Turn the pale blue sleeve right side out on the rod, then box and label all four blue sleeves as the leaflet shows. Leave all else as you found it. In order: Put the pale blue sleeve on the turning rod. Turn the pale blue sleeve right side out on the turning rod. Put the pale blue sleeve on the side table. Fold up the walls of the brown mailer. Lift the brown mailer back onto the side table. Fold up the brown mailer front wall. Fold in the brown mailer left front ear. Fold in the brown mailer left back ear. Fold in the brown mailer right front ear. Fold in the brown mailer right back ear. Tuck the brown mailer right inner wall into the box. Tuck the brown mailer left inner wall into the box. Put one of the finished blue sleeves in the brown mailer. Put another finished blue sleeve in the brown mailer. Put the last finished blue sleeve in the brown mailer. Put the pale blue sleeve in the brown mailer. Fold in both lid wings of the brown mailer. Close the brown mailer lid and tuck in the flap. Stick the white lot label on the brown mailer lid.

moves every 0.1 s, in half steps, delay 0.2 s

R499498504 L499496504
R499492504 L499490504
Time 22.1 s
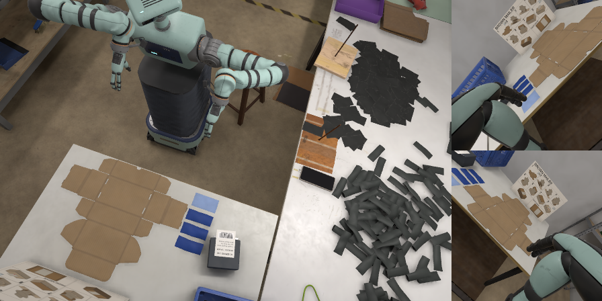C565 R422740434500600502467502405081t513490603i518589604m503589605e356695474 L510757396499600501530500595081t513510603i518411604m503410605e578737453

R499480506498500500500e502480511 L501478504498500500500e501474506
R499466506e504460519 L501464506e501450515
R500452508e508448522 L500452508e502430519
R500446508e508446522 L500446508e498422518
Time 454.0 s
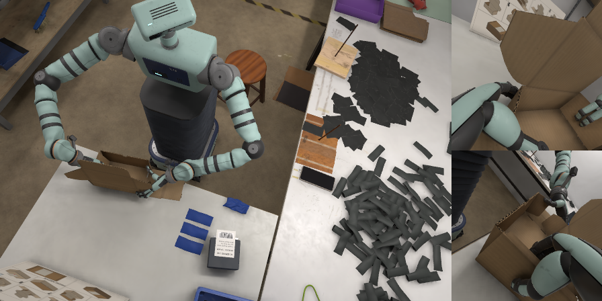C565 R392804363500600500598500478021t511522604i518555604m503556604e347746433 L440799350412529538532477592081t515509602i517406598m504399595e552757374

R500496502 L500496502500500500500i501483492m500493498
Lt499519490i500487494
Rt501510498i500496499 Li500497498
R502498502 L502498502t500503498i500501501
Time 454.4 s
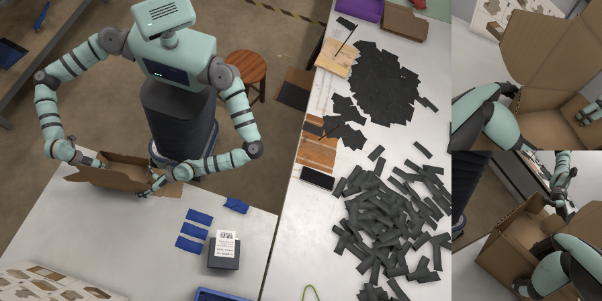C565 R392803363500600500598500478021t511522604i518555604m503556604e347746433 L439799350412529538532478592081t513525594i518392592m504394594e552757374

Lt500502498i500502501
Rt502509498
Rt502507499i500498500m500496499
hold
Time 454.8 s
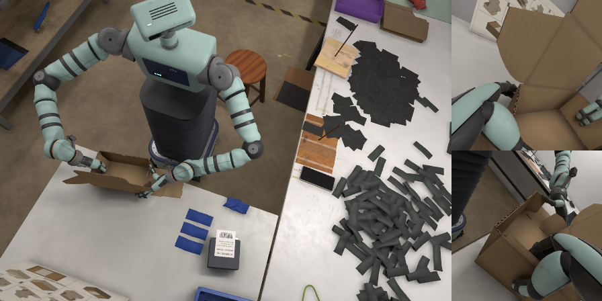C565 R392803363500600500598500478021t511522604i518555604m503556604e347746433 L440799350412529538532478592081t513528592i518394593m504393594e553757374

hold
hold
L500498502502500500500
hold
hold
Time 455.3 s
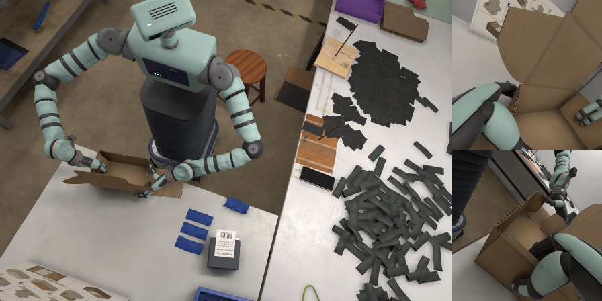C565 R392803363500600500598500478021t511522604i518556605m503557604e347746433 L440799350412529538532477592081t513528592i518394593m504393594e553757374

L502488500t500502499i500497498m500498498
Rt503515496i500492498m500493498 L502482500t500503497i500496497m500496497
Rt504526490i499485495m500489496 L502484500
Rt504524492i499487496m501490497 L502490502
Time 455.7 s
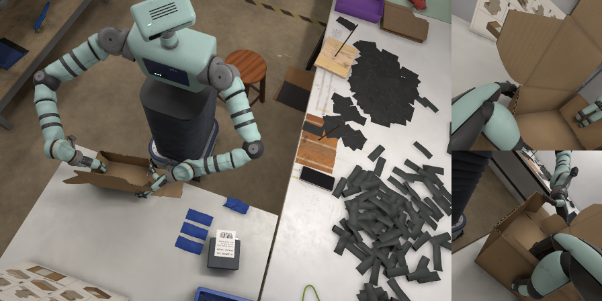C565 R392803363500600500598500478021t511522604i518556605m503556604e347746433 L440797350412529538532477592081t513529591i518392592m504392593e553757374

Rt504523491i499487495m501489496 L501496504
Rt504525490i499485495m501488496 L499498506
Rt503522491i500487495m500490496 L499498506
Rt504525490i500485495m500489496 L501498504498500500500
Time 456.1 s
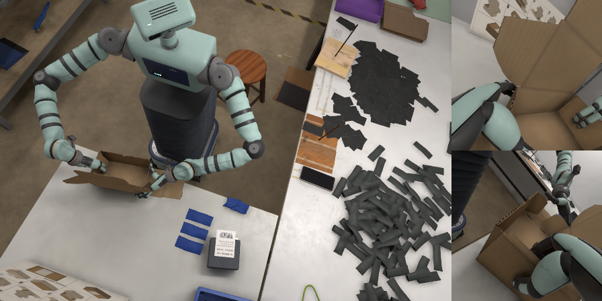C565 R392803363500600500598500478016t512525604i517553604m504554604e347746433 L440796351412529538532477592081t513531589i518390590m504389591e553755374

Rt504528487i499483493m500488494 L501498504
Rt504527488i499484494m500488495 L501498504
Rt503522492i499488496m501490496 L502500502
Rt504525490i500486494m501489495 L500502500
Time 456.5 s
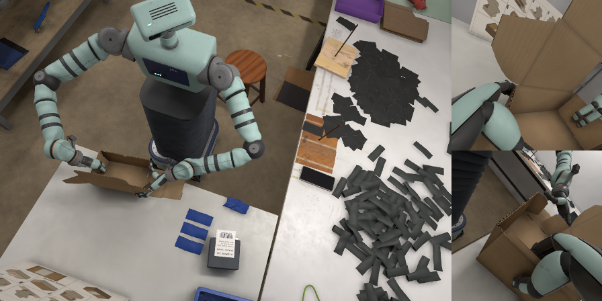C565 R392803363500600500598500478015t512526604i517553604m503554604e347746433 L440796351412529538532477592081t513531589i518390590m504389591e553756374

Rt505528488i499483493m501488495
Rt503522492i499488496m500490496
hold
hold
R500498502499500496500t504527489i499484494m501489495
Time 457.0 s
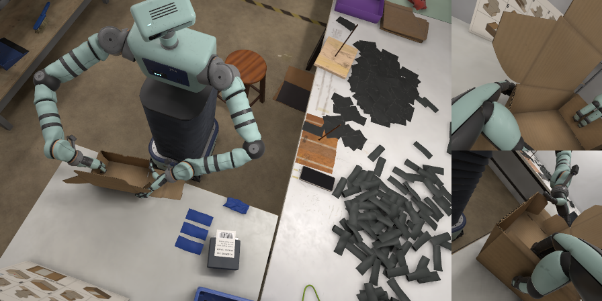C565 R392803363500600500598500478016t512525604i518553605m503554605e347746433 L439797351412529538532477592081t513531589i518390590m504389591e553756374

R500498502498500491500t505530486i499482492m501487494 L502498502
R500496502498500489500t505531485i499481492
R500496502498500489500
R500496502498500489500
